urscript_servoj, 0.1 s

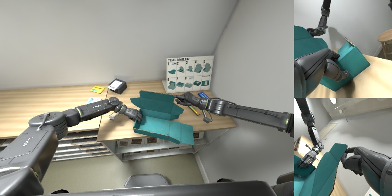R joints 81 74 -113 108 30 33 39, 478 -192 1078, 36 65 -67, 33 58 74, 0, tips 28 65 79, 24 93 102, 4 33 54, -9 32 49, -18 31 46. L joints 61 32 -94 70 -39 56 78, 465 44 905, -11 -35 -93, 27 89 -37, 16, tips 12 -28 104, 18 -57 105, 3 -57 105, -10 -56 102, -24 -56 92. Torso joints 842. Base. Head -3 48. Camera 132 -6 1510, 67 -3 -74, -5 -100 0
servoj([1.4205, 1.2970, -1.9807, 1.8859, 0.5247, 0.5677, 0.6892]) # right
rq_move(255) # right
set_thumb([0.028, 0.065, 0.079]) # right
set_index([0.024, 0.093, 0.102]) # right
set_middle([0.004, 0.033, 0.054]) # right
set_ring([-0.009, 0.032, 0.049]) # right
set_little([-0.018, 0.031, 0.046]) # right
servoj([1.0717, 0.5512, -1.6387, 1.2162, -0.6881, 0.9755, 1.3687]) # left
rq_move(203) # left
set_thumb([0.012, -0.028, 0.104]) # left
set_index([0.018, -0.057, 0.105]) # left
set_middle([0.003, -0.057, 0.105]) # left
set_ring([-0.010, -0.056, 0.102]) # left
set_little([-0.024, -0.056, 0.092]) # left
set_torso([0.842])
set_base([0.000, 0.000, 0.0000])
set_head([-0.0520, 0.8373])

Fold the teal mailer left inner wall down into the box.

servoj([1.4208, 1.2965, -1.9807, 1.8865, 0.5236, 0.5662, 0.6879]) # right
set_thumb([0.028, 0.066, 0.079]) # right
set_index([0.025, 0.092, 0.102]) # right
servoj([1.0698, 0.5522, -1.6364, 1.2102, -0.6853, 0.9782, 1.3656]) # left
rq_move(255) # left
set_thumb([0.016, -0.049, 0.095]) # left
set_index([0.018, -0.047, 0.102]) # left
set_middle([0.003, -0.051, 0.102]) # left
set_ring([-0.010, -0.053, 0.101]) # left
set_little([-0.024, -0.054, 0.092]) # left
set_base([0.000, 0.000, 0.0003])
set_head([-0.0547, 0.8372])
